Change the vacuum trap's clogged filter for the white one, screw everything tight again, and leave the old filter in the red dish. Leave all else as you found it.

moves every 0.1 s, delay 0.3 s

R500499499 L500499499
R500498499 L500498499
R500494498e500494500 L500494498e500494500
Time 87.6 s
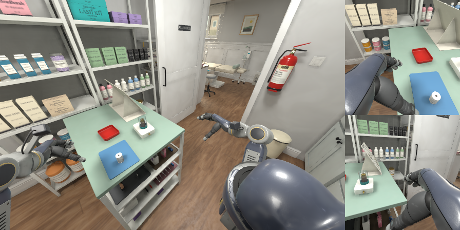C535 R537599357433571522489460591096t515488623i521606624m504606625r487607622l472604602e561637281 L404596317531581549581504442096t515512623i521394624m504394625r487393622l472396602e406621232 E467534

R500487498e499488499 L500488498e501488499
R500482498e499482499 L500482498e501483499
R500478499e500479501 L500478499e500479501
R500474499e503477504 L500474499e498476503
R500474499e503478504 L500475499e498476503
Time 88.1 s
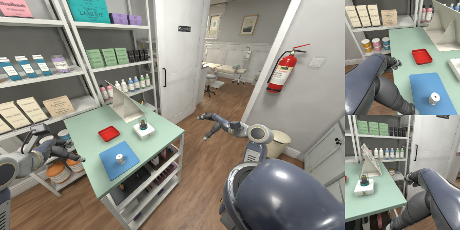C535 R537598357433571522489461591096t515488623i521606624m504606625r487607622l472604602e561638281 L404596317531581549581504442096t515512623i521394624m504394625r487393622l472396602e406622232 E467534

R500477499e501479501 L500478499e499479501
R500479499e499480500 L500479499e500480500
R500479498e499480500 L500479498e500480500
R500479498e500480500 L500479498e500480500
R500479499e501480500 L500479499e500479500
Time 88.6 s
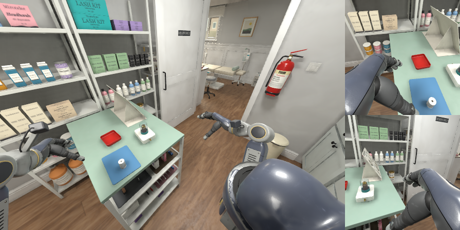C535 R537597358433571522489461591096t515488623i521606624m504606625r487607622l472604602e562636282 L404595317531581549581504442096t515512623i521394624m504394625r487393622l472396602e405620233 E467534

R500480499e499480499 L500480499e500480499
R500479499e500479500 L500479499e500479500
R500478498e500479501 L500478498e500479500
R500479498e499480500 L500479498e500480500
R500480498e499480500 L500480498e500480500
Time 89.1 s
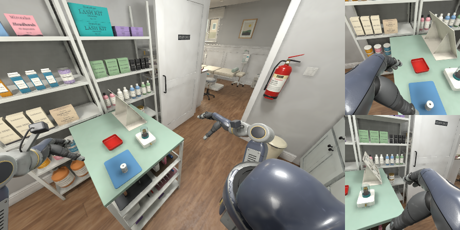C535 R537597358433571522489461591096t515488623i521606624m504606625r487607622l472604602e562636282 L404595317531581549581504442096t515512623i521394624m504394625r487393622l472396602e405620233 E467534

R500480499e500480500 L500480499e501481500
R500479499e500480500 L500479499e500480500
R500479499e500480500 L500480499e500480500
R500482498e498481498 L500483498e501482498
R500487498e495484496 L500488498e503486496
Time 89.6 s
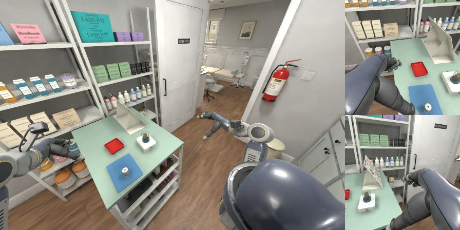C535 R537597357433571522489461591096t515488623i521606624m504606625r487607622l472604602e562637282 L404595317531581549581504442096t515512623i521394624m504394625r487393622l472396602e405621233 E467534

R500493498e497491497 L500493498e502492497
hold
hold
hold
hold
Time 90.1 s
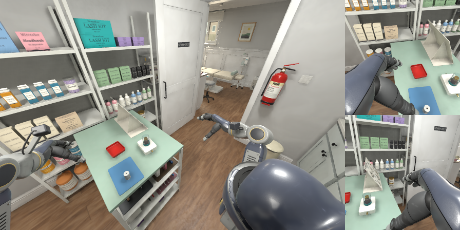C535 R537599357433571522489461591096t515488623i521606624m504606625r487607622l472604602e561637281 L404597317531581549581504442096t515512623i521394624m504394625r487393622l472396602e406621232 E467534

hold
B501497504
B505490514
B510481527
R502501503 B516472540
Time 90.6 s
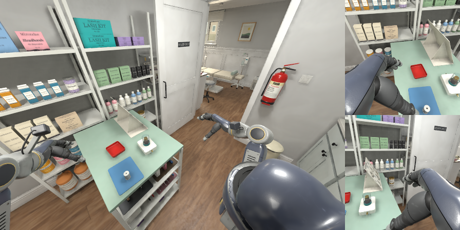C535 R537599357433571522489460591096t515488623i521606624m504606625r487607622l472604602e561637281 L404596317532581549581504442096t515512623i521394624m504394625r487393622l472396602e406621232 E467534

B520464552
B524457561
B527453567
B529451571
B529450573
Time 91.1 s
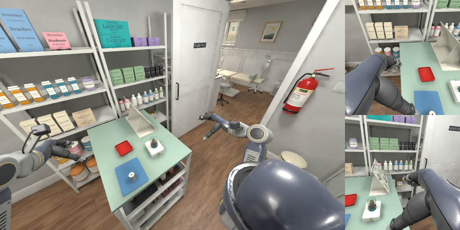C534 R537599358433571522489460591096t515488623i521606624m504606625r487607622l472604602e561637282 L404596318531581549581504442096t515512623i521394624m504394625r487393622l472396602e406621233 E467534

B528451572
B527454567
B524459560
B520465551
B515472541
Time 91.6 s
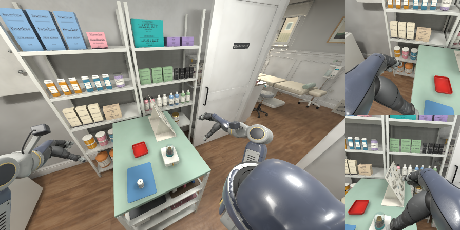C535 R537599357433571522489461591096t515488623i521606624m504606625r487607622l472604602e560637281 L404596317531581549581504442096t515512623i521394624m504394625r487393622l472396602e405621232 E467534

B510481528
B505490514
hold
hold
hold
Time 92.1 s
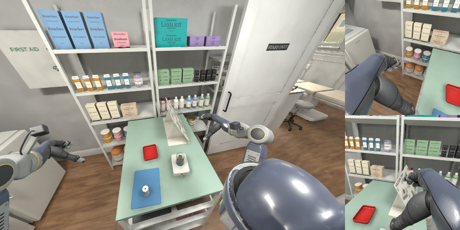C535 R537599357433571522488461591096t515488623i521606624m504606625r487607622l472604602e560637280 L404596316531581549581504442096t515512623i521394624m504394625r487393622l472396602e405621230 E467534

hold
hold
E499503
E496520
E491546
